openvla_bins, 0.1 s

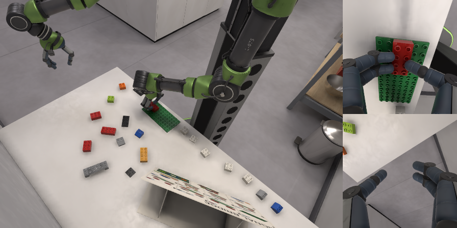R -497 -229 940, -10 59 80, -94 22 -27, 46, tips 0 -33 146, 12 31 146, -12 31 146. L -98 -43 1080, -12 59 80, 69 -53 50, 16, tips 0 16 127, 12 -16 129, -12 -17 129. Base. Camera 1629, 11 -60 -80

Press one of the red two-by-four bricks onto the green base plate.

128 128 128 128 128 128 94 128 128 128 128 128 128 128 128 128 128 127 126 128 128 128 54 128 131 128 128 125 128 128 125 128 128 128 128
